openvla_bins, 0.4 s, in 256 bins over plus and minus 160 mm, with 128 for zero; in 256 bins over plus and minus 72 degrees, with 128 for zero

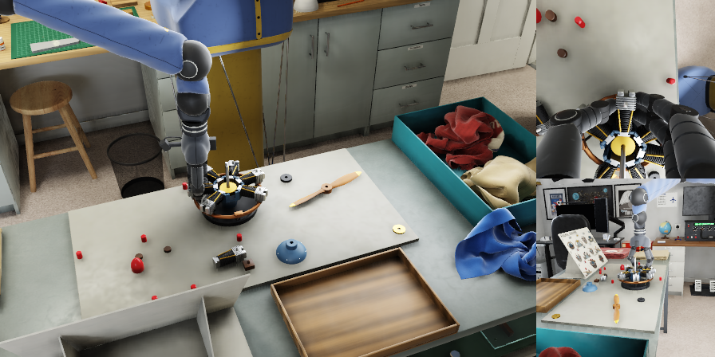R -181 24 1465, -3 79 61, -12 -61 78, 25, tips 0 -25 176, 15 23 178, -15 22 177. Base. Camera 1014, -1 -78 -62

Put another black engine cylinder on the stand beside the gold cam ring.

128 127 128 128 128 128 51 128 124 128 128 132 129 128 133 128 128 128 128
